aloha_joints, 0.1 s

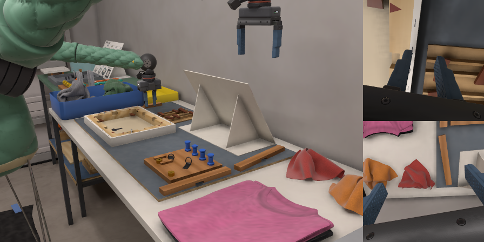R joints -26 127 26 107 120 -76 30, 705 -459 408, 0 0 -100, 0 100 0, 110. L joints 82 48 -93 86 -95 80 114, 872 339 82, -1 0 -100, 97 -25 -1, 32. Torso joints 688. Base. Camera -107 -1094 530, 61 74 -30, 76 -64 -4
[1.428, 0.846, -1.623, 1.505, -1.650, 1.396, 1.988, 0.29, -0.460, 2.214, 0.453, 1.864, 2.091, -1.327, 0.522, 1.00, 0.688, 0.000, 0.000, 0.000]

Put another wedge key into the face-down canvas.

[1.420, 0.772, -1.619, 1.435, -1.654, 1.394, 1.966, 0.29, -0.457, 2.213, 0.453, 1.868, 2.091, -1.327, 0.525, 1.00, 0.688, 0.000, 0.000, 0.000]
